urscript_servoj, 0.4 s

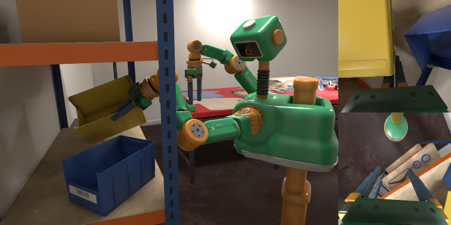R joints 150 -13 -130 42 -16 108 -136, 330 8 198, 0 0 -100, 0 100 0, 80. L joints 83 66 -33 103 -125 101 -94, 457 378 201, 76 28 -58, -64 43 -63, 3. Torso joints 761. Camera -84 924 390, 50 -83 -24, -86 -51 -3
servoj([2.6100, -0.2190, -2.2775, 0.7291, -0.2808, 1.8900, -2.3779]) # right
rq_move(0) # right
servoj([1.4566, 1.1603, -0.5776, 1.8042, -2.1782, 1.7643, -1.6345]) # left
rq_move(246) # left
set_torso([0.761])

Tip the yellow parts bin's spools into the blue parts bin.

servoj([2.6112, -0.2200, -2.2774, 0.7220, -0.2812, 1.8964, -2.3795]) # right
servoj([1.3760, 1.3086, -0.3956, 1.9105, -2.0336, 1.7998, -1.3405]) # left
rq_move(255) # left
set_torso([0.760])
